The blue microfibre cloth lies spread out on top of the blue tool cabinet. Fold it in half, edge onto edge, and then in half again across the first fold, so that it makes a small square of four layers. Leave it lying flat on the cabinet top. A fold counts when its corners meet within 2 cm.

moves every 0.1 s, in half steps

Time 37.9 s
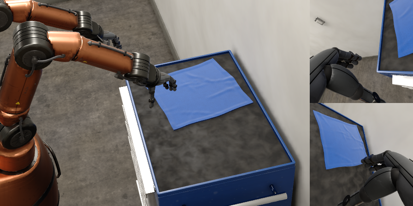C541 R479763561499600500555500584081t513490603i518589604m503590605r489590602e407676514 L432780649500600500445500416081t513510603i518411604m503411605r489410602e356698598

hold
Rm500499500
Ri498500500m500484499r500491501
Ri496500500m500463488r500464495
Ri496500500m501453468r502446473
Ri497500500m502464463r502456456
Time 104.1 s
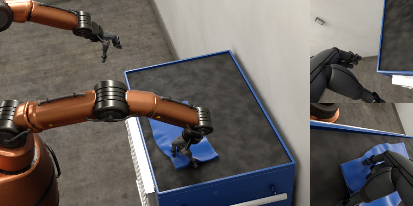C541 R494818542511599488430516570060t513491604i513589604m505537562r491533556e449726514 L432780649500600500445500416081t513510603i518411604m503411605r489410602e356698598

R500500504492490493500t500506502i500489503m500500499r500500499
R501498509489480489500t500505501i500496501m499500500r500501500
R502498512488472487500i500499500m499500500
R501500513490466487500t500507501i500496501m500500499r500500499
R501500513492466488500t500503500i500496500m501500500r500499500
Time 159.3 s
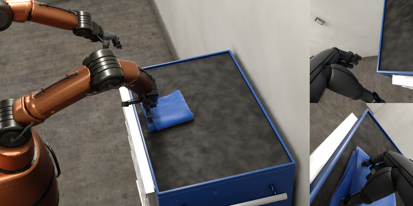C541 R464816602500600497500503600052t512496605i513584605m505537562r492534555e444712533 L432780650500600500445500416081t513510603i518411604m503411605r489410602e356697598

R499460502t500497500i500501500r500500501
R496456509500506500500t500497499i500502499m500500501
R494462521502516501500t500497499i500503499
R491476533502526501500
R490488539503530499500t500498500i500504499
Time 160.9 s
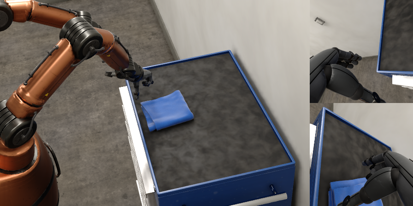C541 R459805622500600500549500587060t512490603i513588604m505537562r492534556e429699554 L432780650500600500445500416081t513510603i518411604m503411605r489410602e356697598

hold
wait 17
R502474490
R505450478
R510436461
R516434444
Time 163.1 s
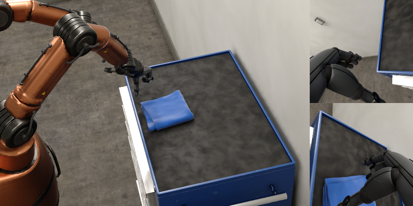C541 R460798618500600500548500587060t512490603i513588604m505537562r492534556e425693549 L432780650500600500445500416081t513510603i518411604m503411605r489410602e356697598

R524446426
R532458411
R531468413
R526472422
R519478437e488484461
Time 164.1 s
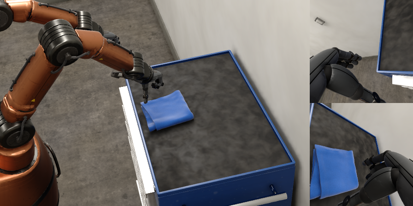C541 R470782590500600500548500588060t512490603i513588604m505537562r492534556e421684526 L432780649500600500445500416081t513510603i518411604m503411605r489410602e356698598

hold
hold
hold
hold
hold
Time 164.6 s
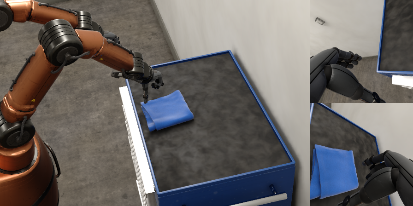C541 R470782590500600499548500587060t512490603i513588604m505537562r492534556e421684526 L432780649500600500445500416081t513510603i518411604m503411605r489410602e356697598

hold
hold
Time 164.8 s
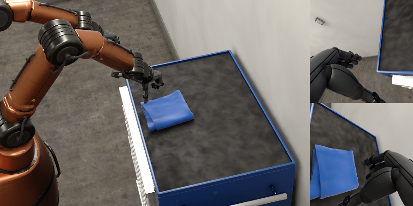C541 R470782590500600499548500587060t512490603i513588604m505537562r492534556e421684527 L432780649500600500445500416081t513510603i518411604m503411605r489410602e356698598

hold
hold
hold
hold
hold
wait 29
done
